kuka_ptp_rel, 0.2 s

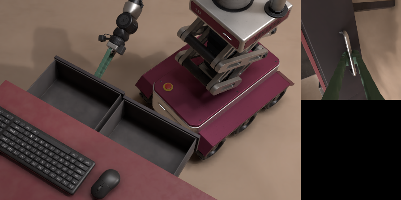R joints 87 112 59 104 -17 -10 -10, 591 -173 574, 86 28 -42, -40 -13 -91, 5. Torso joints 86. Camera 1134 773 2198, -34 -38 -86, -77 64 2

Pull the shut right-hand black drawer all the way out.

PTP_REL {A1 0.72, A2 -0.04, A3 -0.30, A4 0.54, A5 -0.21, A6 0.06, A7 -0.11}
GRIP(0.0)
